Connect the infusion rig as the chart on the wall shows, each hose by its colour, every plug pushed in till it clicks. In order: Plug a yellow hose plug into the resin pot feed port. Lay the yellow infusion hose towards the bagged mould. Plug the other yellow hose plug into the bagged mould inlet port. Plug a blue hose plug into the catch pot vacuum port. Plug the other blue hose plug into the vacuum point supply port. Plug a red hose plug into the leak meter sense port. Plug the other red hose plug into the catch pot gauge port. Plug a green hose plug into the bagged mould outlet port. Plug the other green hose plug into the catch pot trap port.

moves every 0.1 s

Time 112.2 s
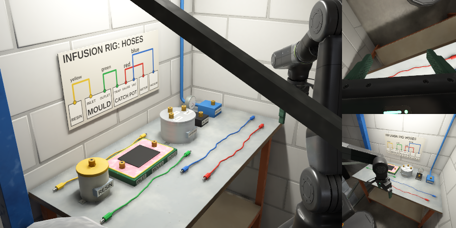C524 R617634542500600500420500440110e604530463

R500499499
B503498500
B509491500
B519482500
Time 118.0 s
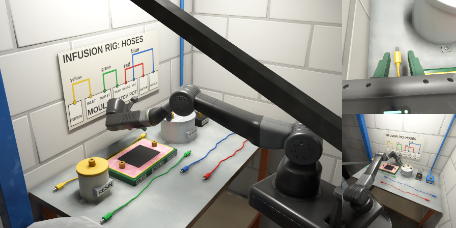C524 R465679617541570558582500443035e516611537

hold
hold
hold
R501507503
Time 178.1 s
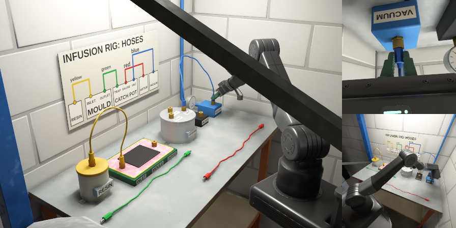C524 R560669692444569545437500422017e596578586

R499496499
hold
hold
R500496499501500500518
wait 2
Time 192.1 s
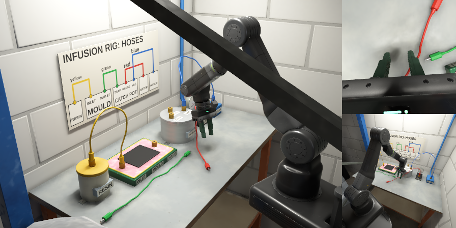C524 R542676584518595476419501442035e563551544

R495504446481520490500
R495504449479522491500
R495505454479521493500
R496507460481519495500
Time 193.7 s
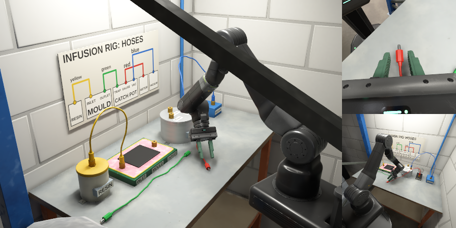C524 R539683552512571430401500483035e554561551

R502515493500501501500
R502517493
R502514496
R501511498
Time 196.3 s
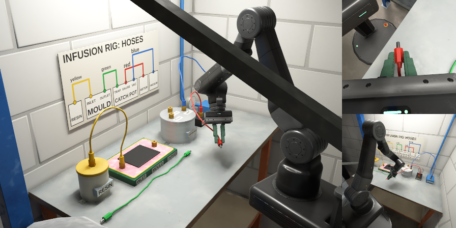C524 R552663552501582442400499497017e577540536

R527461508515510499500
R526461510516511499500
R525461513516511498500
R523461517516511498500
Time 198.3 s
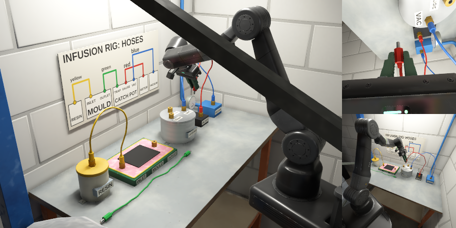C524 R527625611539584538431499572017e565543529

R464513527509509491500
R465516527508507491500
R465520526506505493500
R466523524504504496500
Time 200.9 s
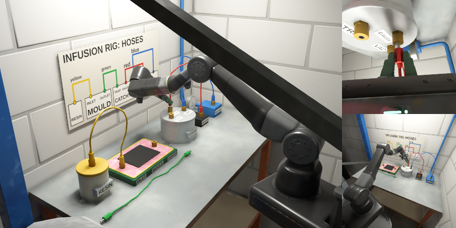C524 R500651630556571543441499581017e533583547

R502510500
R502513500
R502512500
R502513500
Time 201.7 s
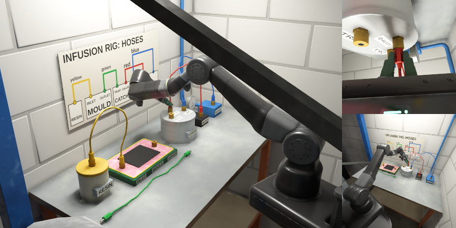C524 R500654630557570543441499581017e532585548

R502496500
hold
hold
hold
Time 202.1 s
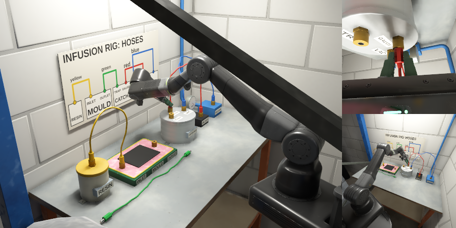C524 R500654630556571542441499581017e532584548

R502499499500500500500
hold
hold
hold
R502499500500500500500
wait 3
R501499500500500500518
hold
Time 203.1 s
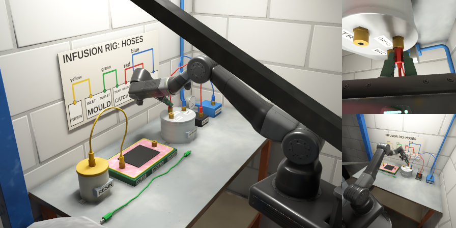C524 R500654630556572542441499580017e532584548

hold
hold
hold
hold
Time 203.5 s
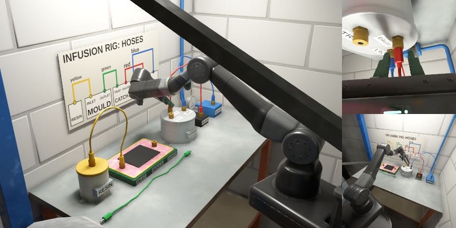C524 R500654630556572542441499580035e532584548

R499498497
R488493488
R479488475499500501500
R482487458494498507500
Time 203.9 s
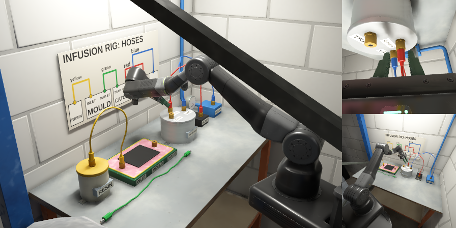C524 R494651623554573541440499580035e530584545

R491487445490497513500
R498488437487496517500
R499492436486496517500
R498495435486496516500
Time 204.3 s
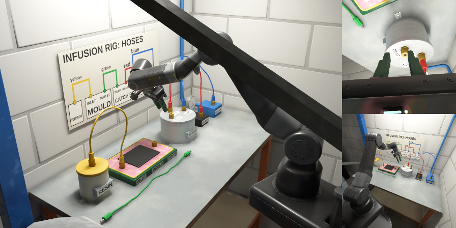C524 R492647596533590529436499576035e540562531

R496497434487496515500
R494498433487496514500
R492500432488497513500
R490502433488497512500
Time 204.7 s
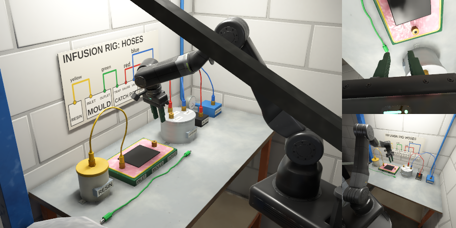C524 R488647567513598514432499573035e550548518

R489503433488497512500
R487504434488497512500
R485506434488496511500
R483508435487496511500
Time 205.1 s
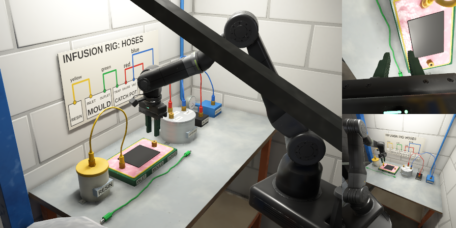C524 R482649539496600497428499569035e556542509

R481509436487497511500
R479511437487497512500
R477514438487496512500
R475517440487496512500
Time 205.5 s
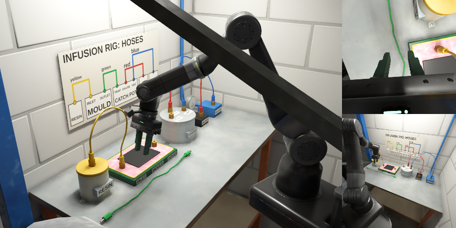C524 R473655512480596478425499566035e555542502

R474519442486496511500
R472521446485496512500
R471524450484496513500
R470528454484496512500
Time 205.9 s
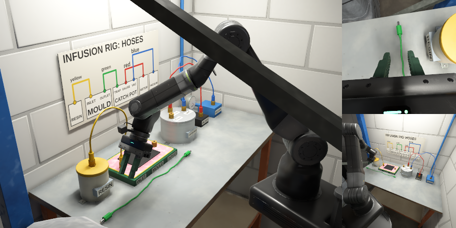C524 R460665488467584457421500561035e546548498

R470531459485496511500
R473533468487497510500
R478533477491498507500
R485529487495499504500
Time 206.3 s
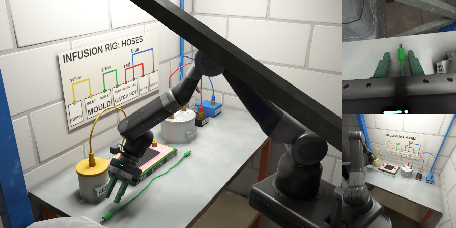C524 R449679475460572443419500558035e532561498

R492522493
R497511498
R500503500
hold
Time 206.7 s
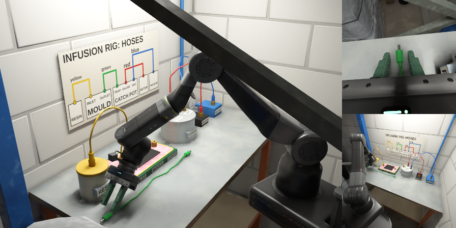C524 R448683475459571443419500558035e528566498

hold
R499508497500499500500
R497515494
R497517495
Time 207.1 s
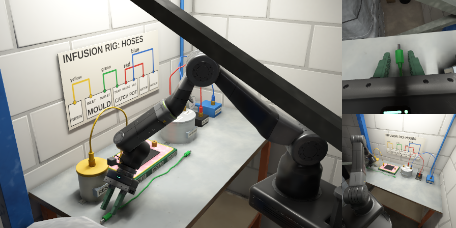C524 R447688473460571442418500557035e526569498

R499514497
R501511498
R501506499
R501502500
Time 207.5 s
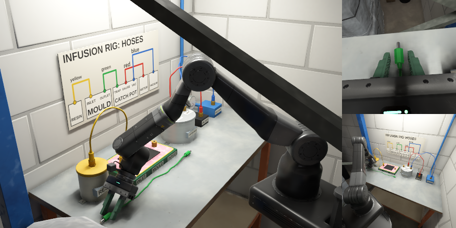C524 R446692473460571442418500557035e523572498

R501500500
R501499500500499500465
hold
hold
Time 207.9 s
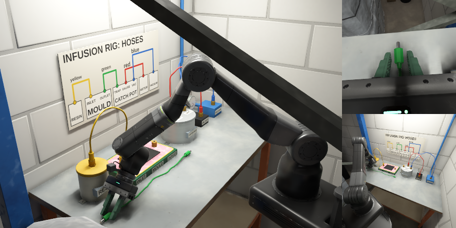C524 R446692473460571442418500557020e523573498

hold
hold
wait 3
R505487502
R510476506
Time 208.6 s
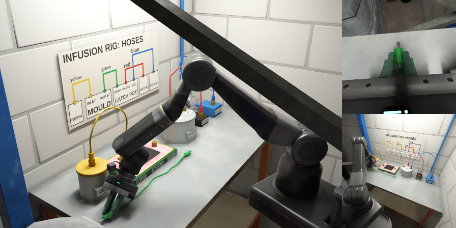C524 R447690473460571442418500557017e524571498

R523475518
R534481530501499499500
R536486538504498497500
R533489541509497494500
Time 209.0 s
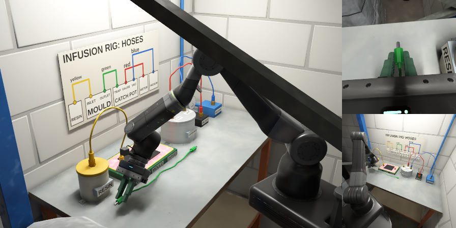C524 R459682484462573443417500556017e533561504

R528491540513496491500
R525492539516495490500
R522492540517494490500
R520491541518494490500
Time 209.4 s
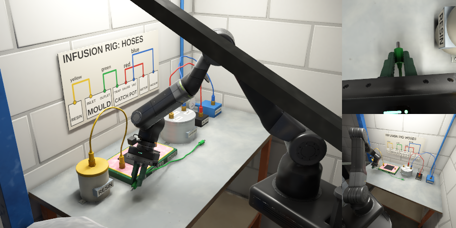C524 R470678502476588458413500549017e540554505

R519491543518495491500
R518491544518495491500
R516491546518494491500
R514491547519494492500
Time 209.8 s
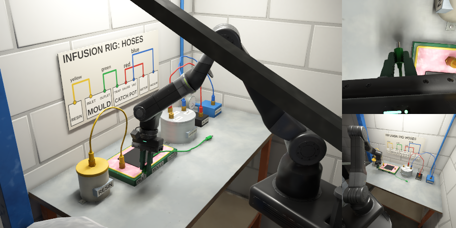C524 R477675521491598480409500542017e543551506

R513491547519495493500
R512490547519495493500
R510490548519494493500
R508490548519494493500
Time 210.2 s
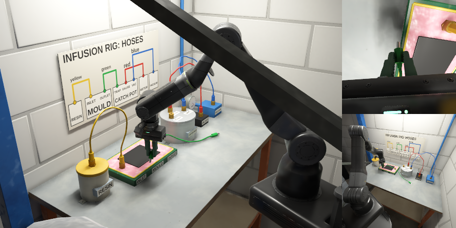C524 R482671541502600507406500534017e544551508

R506491547520494494500
R505491546521494494500
R503492545521494495500
R501493543521494495500
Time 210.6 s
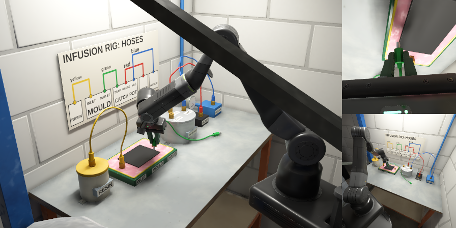C524 R484667561509593536403500526017e542553511

R499495541522494495500
R498497539522494496500
R497499535520494497500
R496502530516495498500
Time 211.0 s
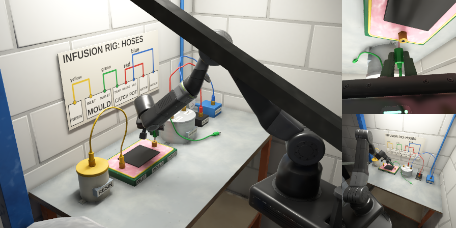C524 R483666578511578562402500518017e537558515

R496507522510497499500
R497510514
R499507507
hold
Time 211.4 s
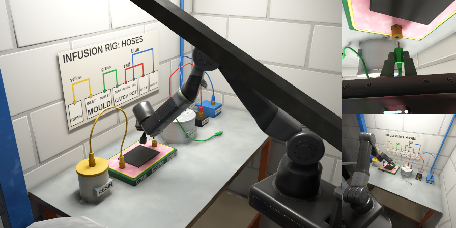C524 R481670585510572569401499515017e534563518

hold
hold
hold
hold
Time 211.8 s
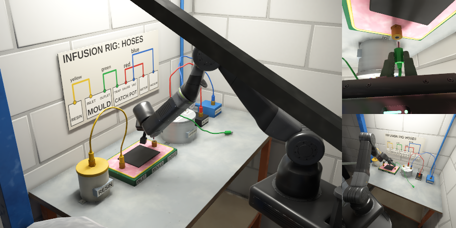C524 R481670585510572569401499515017e534563518

hold
hold
hold
R502501500501500499500
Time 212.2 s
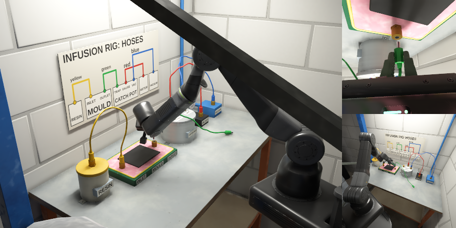C524 R481670585510572569401499515017e534563518

R502503500
R502505500
R502505500
R502506500
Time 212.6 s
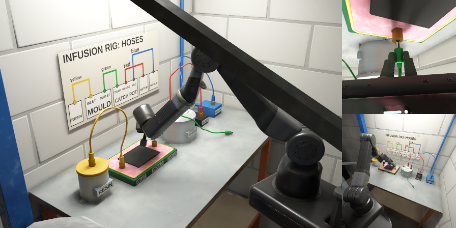C524 R482672585510571570401500515017e533564519

R501506500
R501507500
R501507500
R501510500
